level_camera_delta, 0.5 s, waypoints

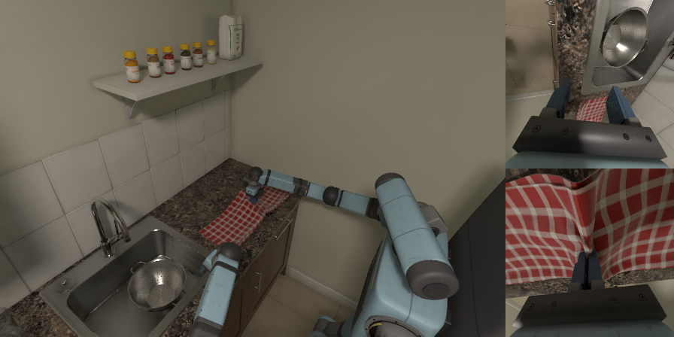R 59 942 1132, 0 100 0, 55 0 83, 3. L -97 833 586, -35 91 23, -77 -42 48, 60. Camera 1921, 3 54 84, 100 -6 0

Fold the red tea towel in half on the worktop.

R502487503500500500502 L500500500500500500500
